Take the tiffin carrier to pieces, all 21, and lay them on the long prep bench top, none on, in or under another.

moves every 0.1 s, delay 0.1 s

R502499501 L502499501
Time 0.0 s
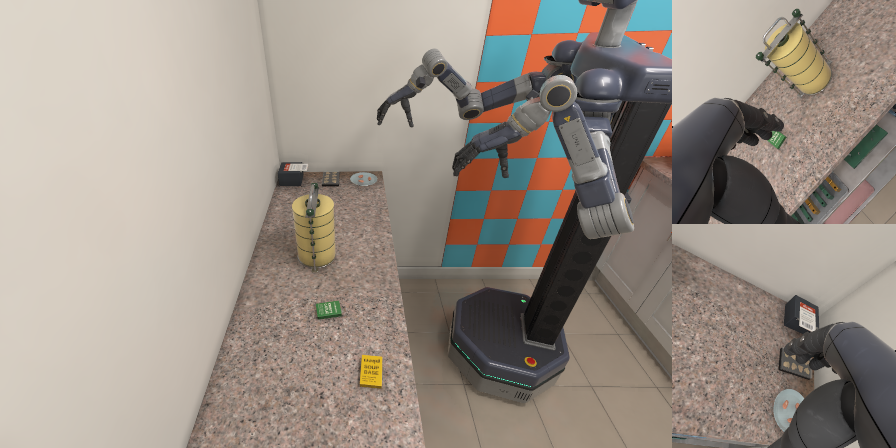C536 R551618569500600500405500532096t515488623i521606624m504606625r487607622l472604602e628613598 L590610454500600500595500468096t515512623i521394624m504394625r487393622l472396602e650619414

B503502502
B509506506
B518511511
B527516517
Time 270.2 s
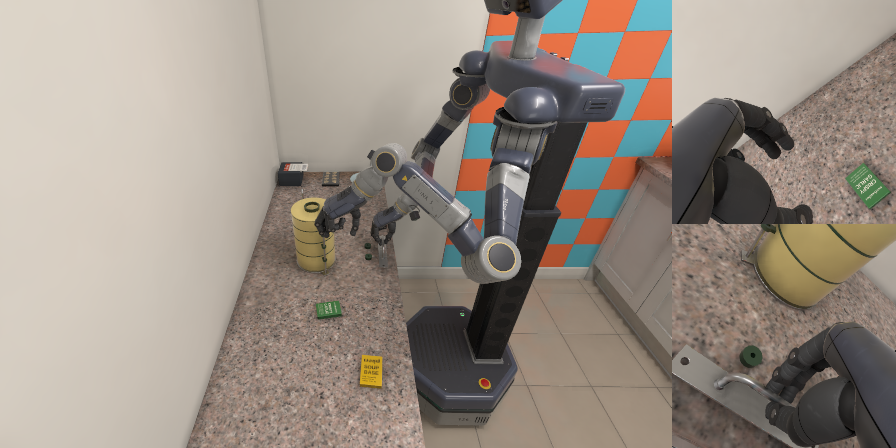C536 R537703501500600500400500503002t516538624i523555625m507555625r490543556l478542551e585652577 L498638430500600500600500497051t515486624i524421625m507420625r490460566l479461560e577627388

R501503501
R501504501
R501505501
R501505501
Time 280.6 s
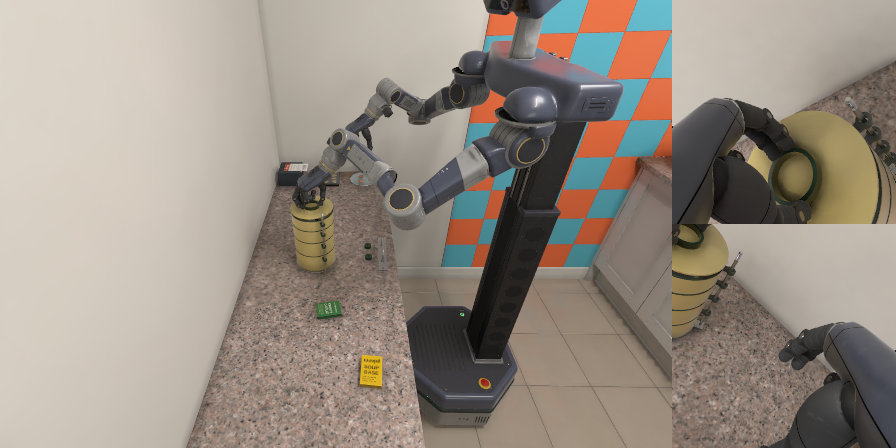C536 R515638551500600500401500486083t515498624i524596626m507596625r490540566l479539560e583623610 L475655494501600500599500515044t515483624i524423625m506424625r490460563l479461556e539621431

L502490500l501499498
L501491499t502480496m500510498r500499497l500500498
L501491499
L501491499r500499497l500500498
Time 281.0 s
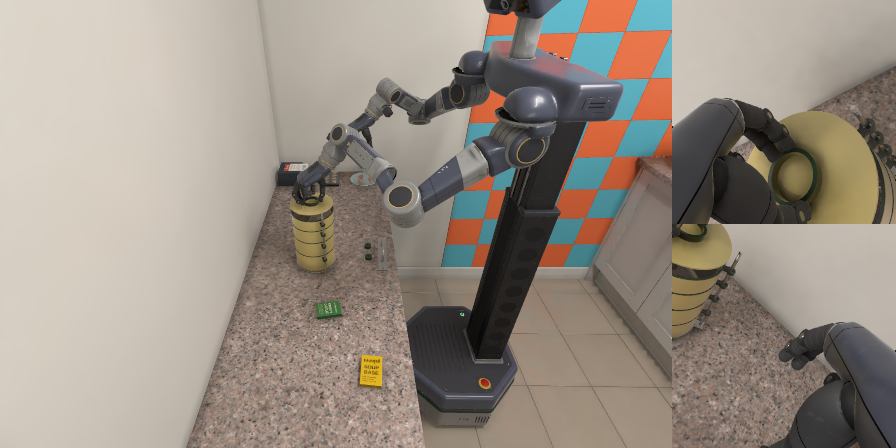C536 R515638551500600500401500486083t515498624i524596626m507596625r490540566l479539560e583623610 L475652495500600500599500515044t515483624i524423625m506424625r490459560l479461554e539619431

L501492499
L501491499
L501491499i498512498r500499498l500499499
L501491499
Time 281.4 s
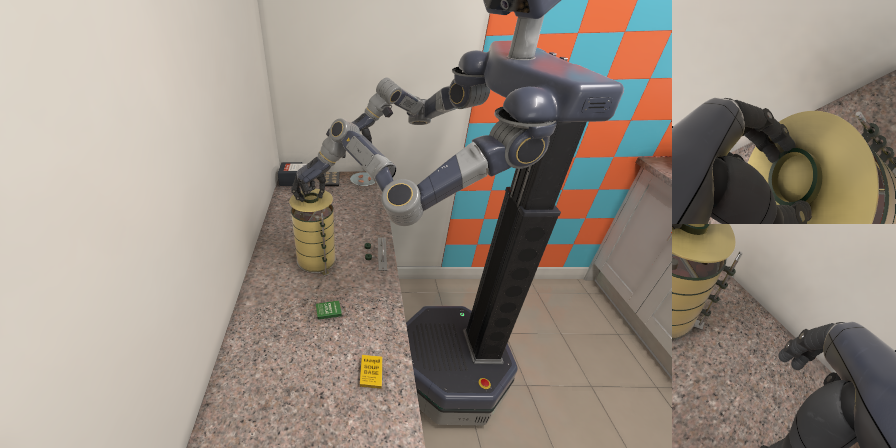C536 R515638551500600500401500486083t515498624i524596626m507596625r490540566l479539560e583623610 L475648494500600500599500515044t515483624i525423625m506424625r490459557l479461552e538618431

L501492500
L501495500
L501498499r500499499l500499499
hold
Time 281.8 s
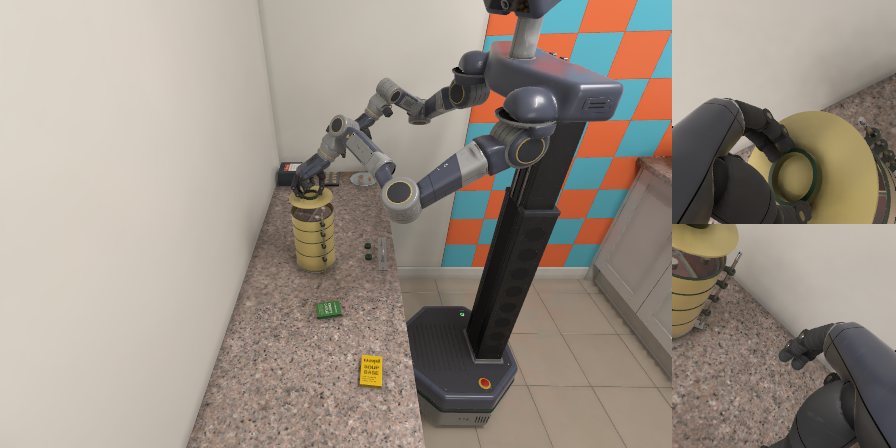C536 R515638551500600500401500486083t515498624i524596626m507596625r490540566l479539560e583623610 L475646495501600500599500515044t515483624i524423625m506425625r490457556l478459551e537617432

hold
L500492494501501500500
L499487488e499493490
L496490478500502500500
L493496469500504500500
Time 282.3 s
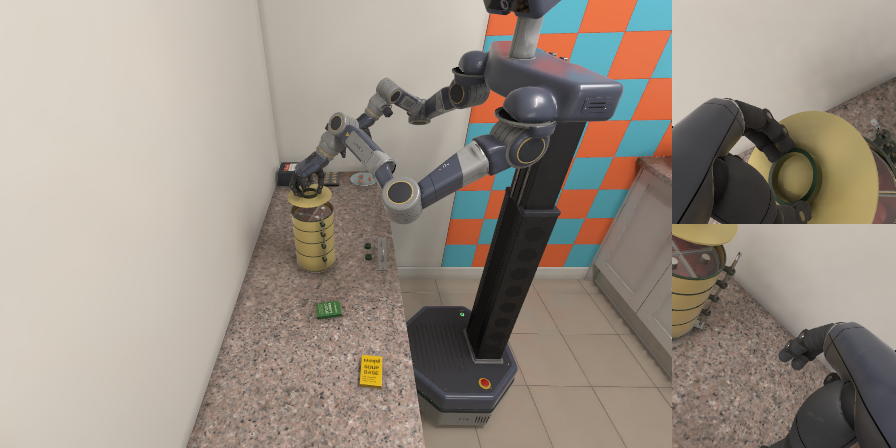C536 R515638551500600500401500486083t515498624i524596626m507596625r490540566l479539560e583623610 L473643490501600500599499513044t515483624i524423625m506425625r490457556l478459550e537615427

L492499463500505500500
L492500462500504500500
L492500463500504500500e511502476
L492501463500504501500e512501476
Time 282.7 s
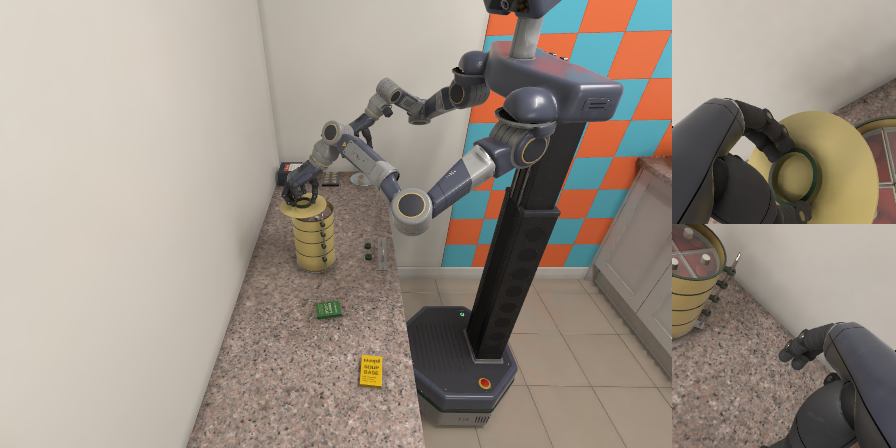C536 R515638551500600500401500486083t515498624i524596626m507596625r490540566l479539560e583623610 L469643473501600500600499506044t515483624i524423625m506425625r490457556l478459550e542617416

L492501462500504501500e513502478
L493503463500504500500e512503481
L491508465500504500500e511504485
L490515469500503500500e511506489
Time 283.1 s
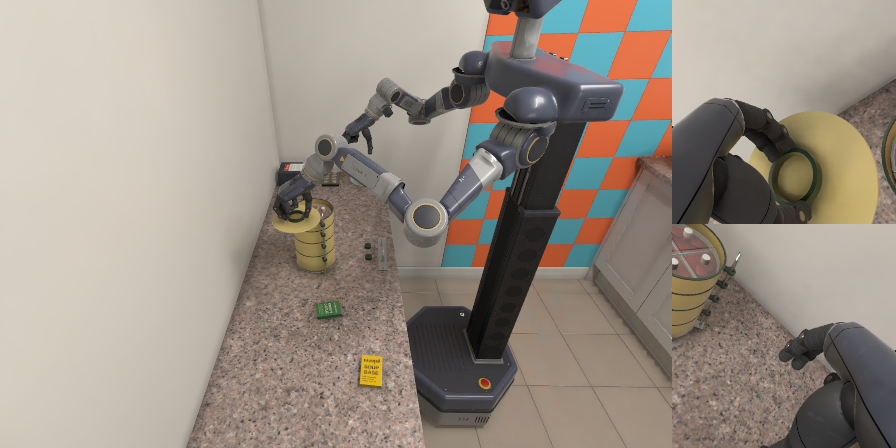C536 R515638551500600500401500486083t515498624i524596626m507596625r490540566l479539560e583623610 L465645457500600500600500499044t515483624i524423625m506425625r490457556l478459550e548618407

L490523476500502500500
L491530483
L492533490
L493534494
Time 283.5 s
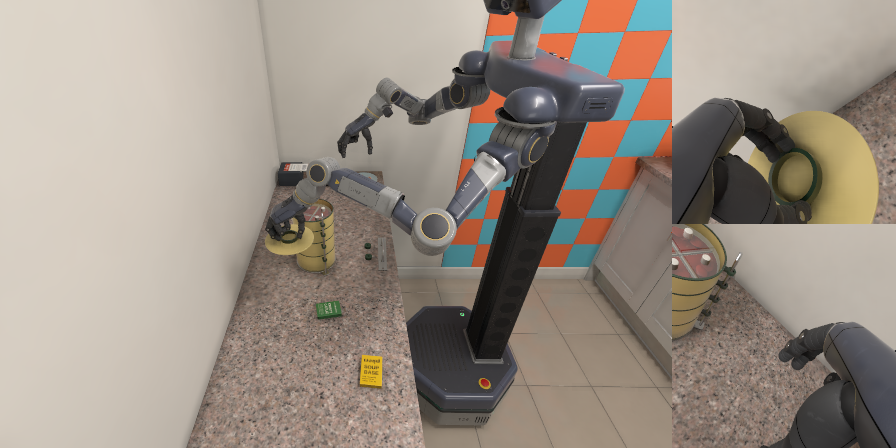C536 R515638551500600500401500486083t515498624i524596626m507596625r490540566l479539560e583623610 L460658449501600500600499498044t515483624i524423625m506425625r490457556l478459550e551623407

L493535496
L493536496e501508507
L493536496e500506507
L493536495e500507509
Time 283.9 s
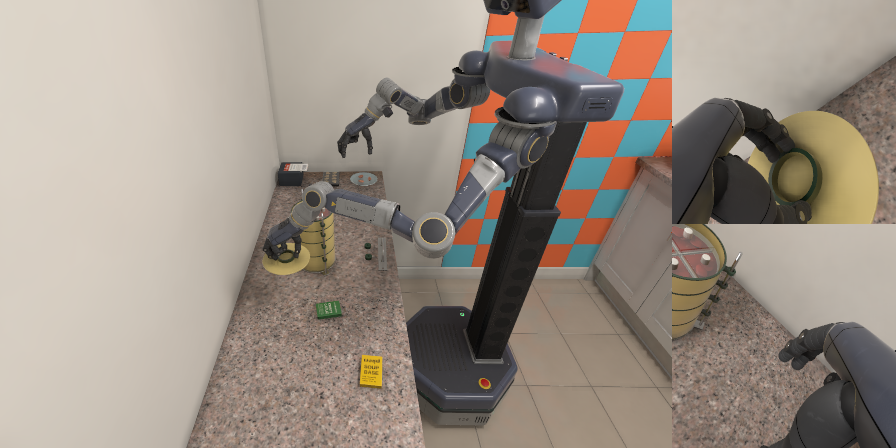C536 R515638551500600500401500486083t515498624i524596626m507596625r490540566l479539560e583623610 L457673447501600500600499498044t515483624i524423625m506425625r490457556l478459550e552627409

L493536496
L493535497
L494531497
L496528498
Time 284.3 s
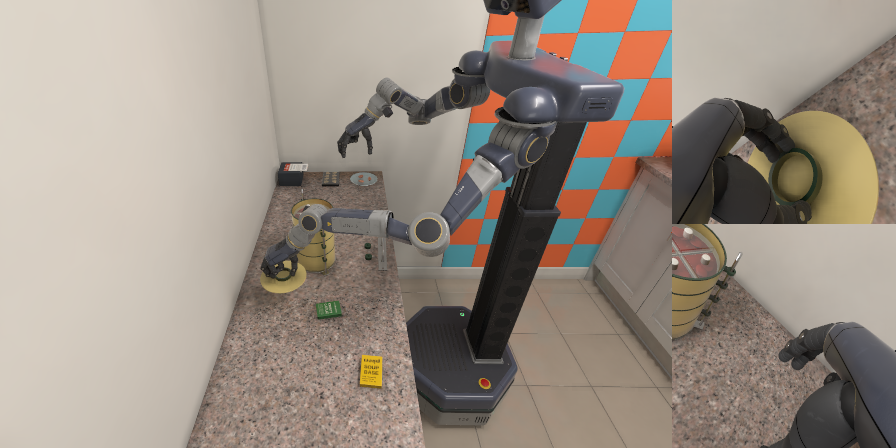C536 R515638551500600500401500486083t515498624i524596626m507596625r490540566l479539560e583623610 L453691445501600500600499498044t515483624i524423625m506425625r490457556l478459550e551630415

L499525499
L501522499
L502521499
L502521500
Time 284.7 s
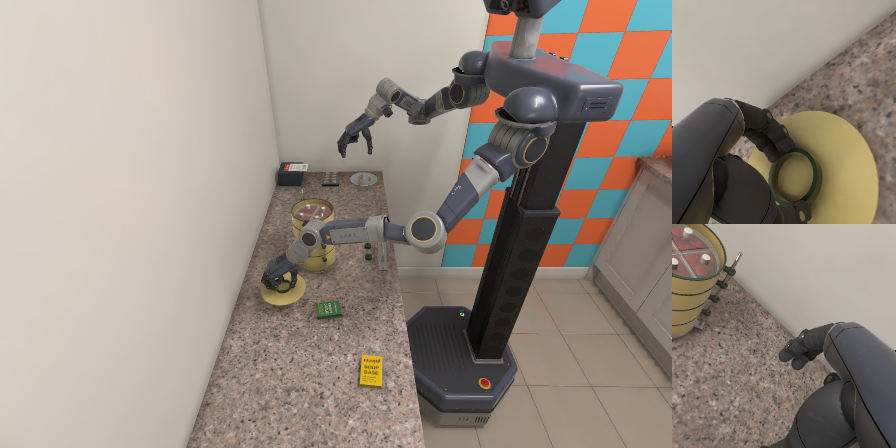C536 R515638551500600500401500486083t515498624i524596626m507596625r490540566l479539560e583623610 L452702445501600500600499498044t515483624i524423625m506425625r490457556l478459550e551632420

L501519500
L501515501
L502508500
hold
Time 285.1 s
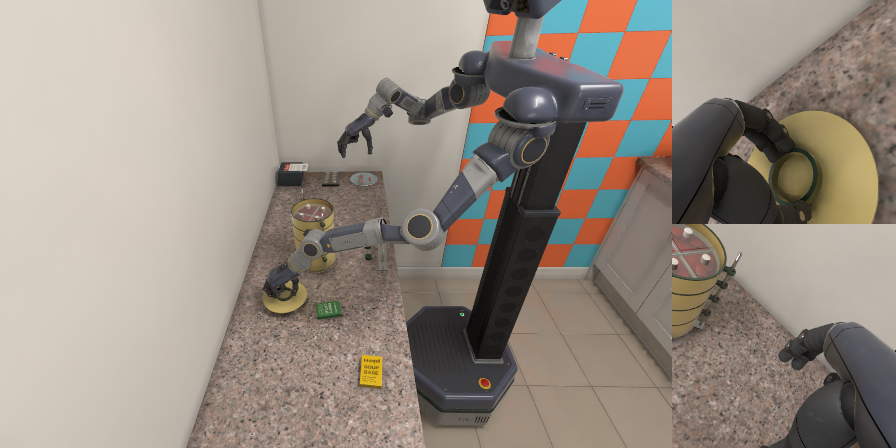C536 R515638551500600500401500486083t515498624i524596626m507596625r490540566l479539560e583623610 L452709445501600500600499498044t515483624i524423625m506425625r490457556l478459550e550633423

hold
hold
L501499500500501500500
hold
L501499500
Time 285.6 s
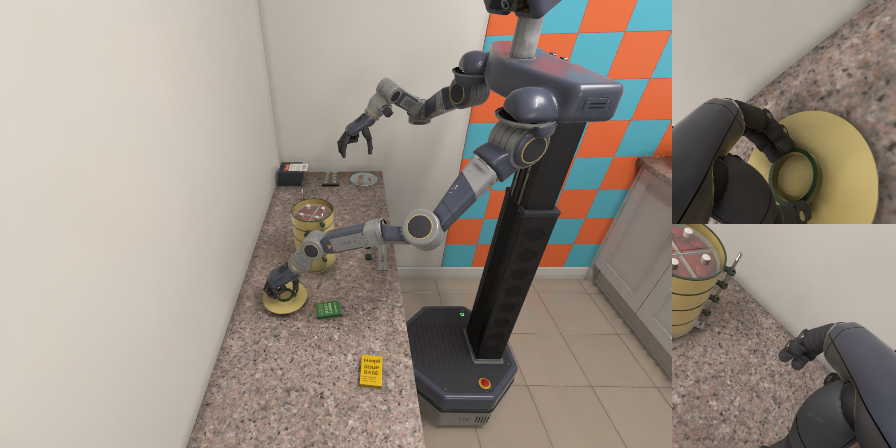C536 R515638551500600500401500486083t515498624i524596626m507596625r490540566l479539560e583623610 L452709445501600500600499497044t515483624i524423625m506425625r490457556l478459550e550633423

L502501500
L502503500
L502503500
L502503500
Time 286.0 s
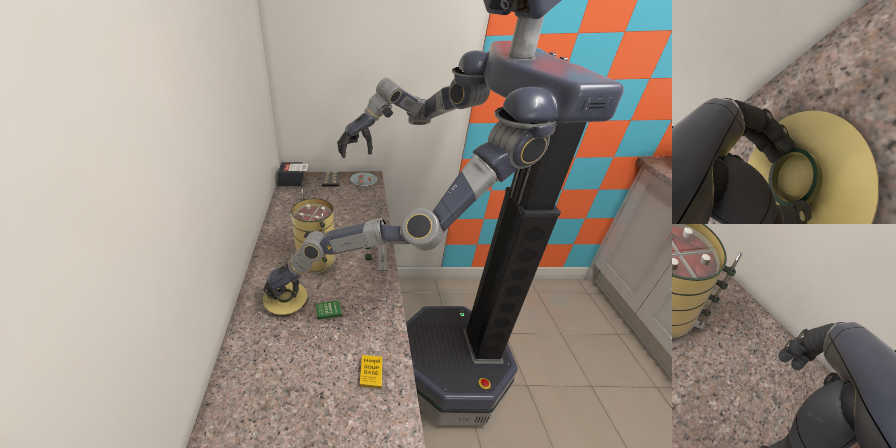C536 R515638551500600500401500486083t515498624i524596626m507596625r490540566l479539560e583623610 L452710445501600500600499497044t515483624i524423625m506425625r490457556l478459550e550633424

L501504500
hold
hold
L502499500
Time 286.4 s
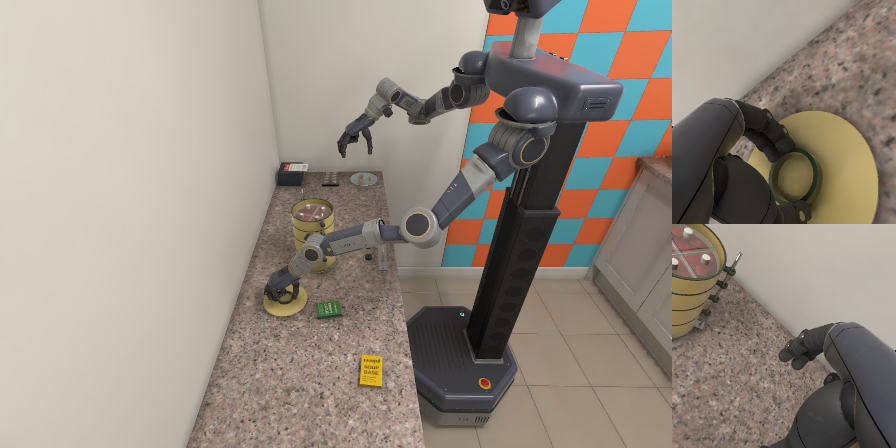C536 R515638551500600500401500486083t515498624i524596626m507596625r490540566l479539560e583623610 L452712445501600500600499497044t515483624i524423625m506425625r490457556l478459550e549633425

hold
hold
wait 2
L502498501
hold
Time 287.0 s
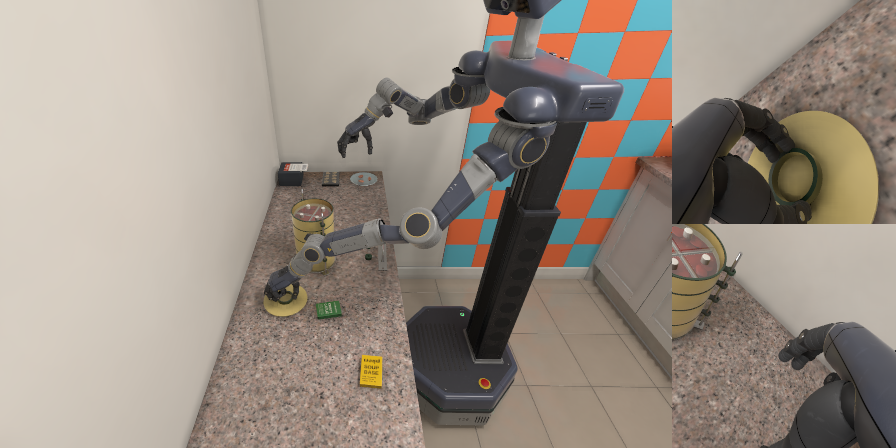C536 R515638551500600500401500486083t515498624i524596626m507596625r490540566l479539560e583623610 L452712445501600500600499497044t515483624i524423625m506425625r490457556l478459550e550633425

hold
hold
Lt501490499i499506500m501505499
Lt499500500i500501500m500501500
Lt500501500i500499500m500499500
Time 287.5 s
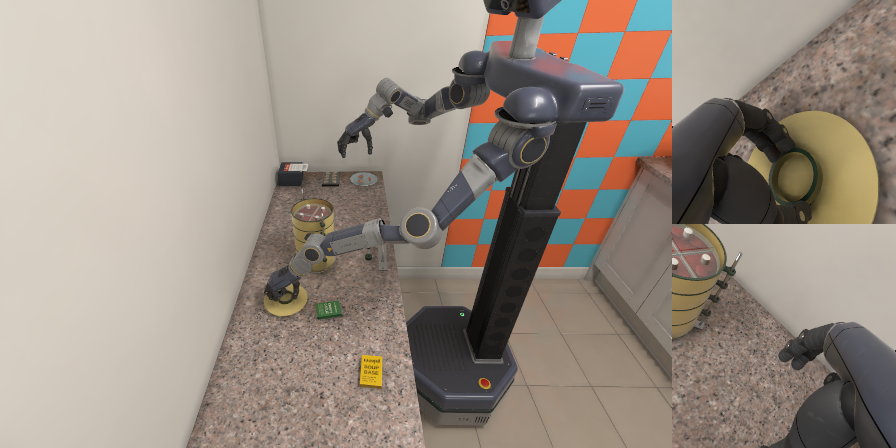C536 R515638551500600500401500486083t515498624i524596626m507596625r490540566l479539560e583623610 L452712445501600500600499497045t515484624i524423626m506424625r490457556l478459550e550633425

Lt500502500i500497500m500497500
Lt500503500i500496500m500496500
Lt500508500i500492500m500492500r500501502l500501501
Lt500508500i500492500m500491500r500502506l500501503
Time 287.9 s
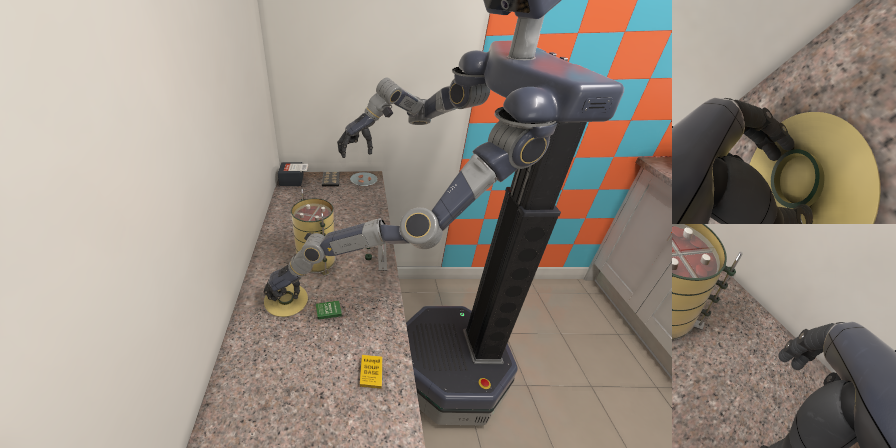C536 R515638551500600500401500486083t515498624i524596626m507596625r490540566l479539560e583623610 L452712445500600500600500497054t515488625i524418626m506420625r490458556l478459551e550633425

Lr500501504l501502506
Lr500501503l500500504
Lr500501505l500500503
L502494500m500499500l500500502
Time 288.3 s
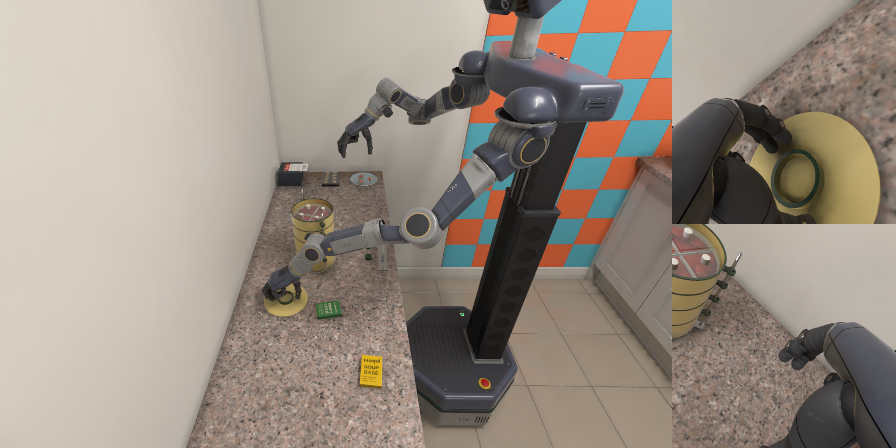C536 R515638551500600500401500486083t515498624i524596626m507596625r490540566l479539560e583623610 L452712445500600500600500497066t515494624i524412626m506413625r490460562l478460556e550633425

L502486500r500500504e501496491
L502478500l500500502
L501472500
L504468497t500501500i500499500m500499500r500500501
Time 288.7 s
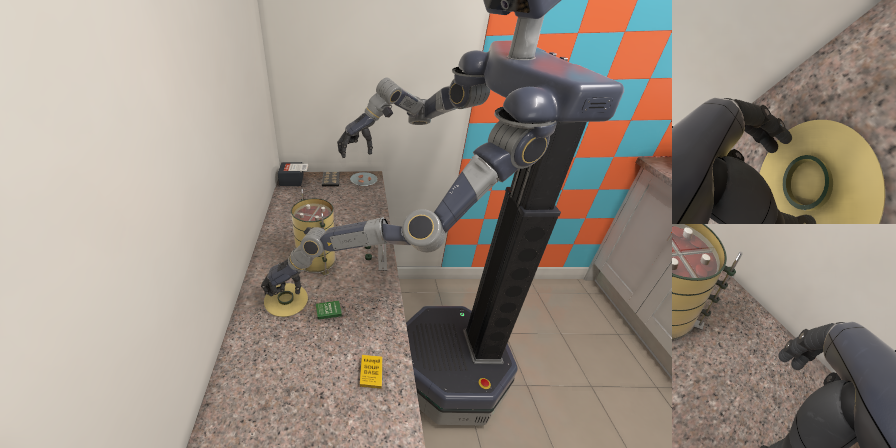C536 R515638551500600500401500486083t515498624i524596626m507596625r490540566l479539560e583623610 L452705446500600500600500497067t515494624i524412625m506412625r490460565l478460558e550633421

L509466492l501501501
L515468486500499500500t500502500i500498500m500498500
L521472479501498500500e520502475
L526474474501497500500t500502500i500498500m500498500e524503474
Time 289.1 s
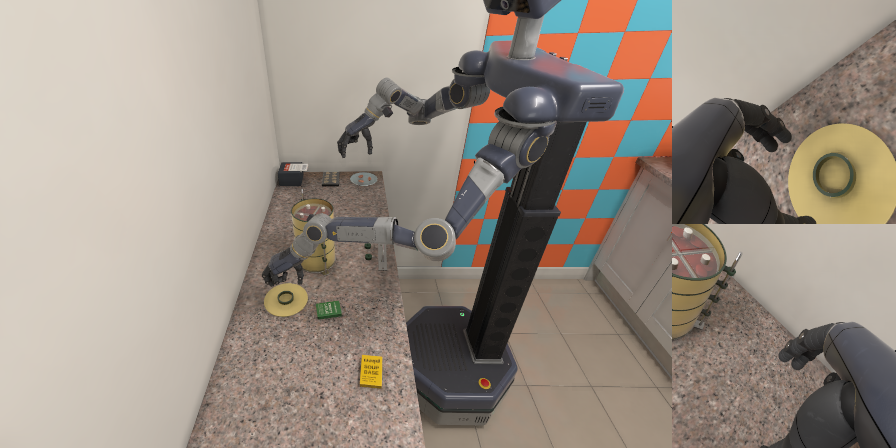C536 R515638551500600500401500486083t515498624i524596626m507596625r490540566l479539560e583623610 L458689440500600500600500499070t515496624i524411626m506411625r490460566l479461559e558633409

L529474472500497500500e526504476
L530474471500497499500t500502500i500498500m500498500
L530474471500497499500
L530475472500497499500t500502500i499498500m500498500
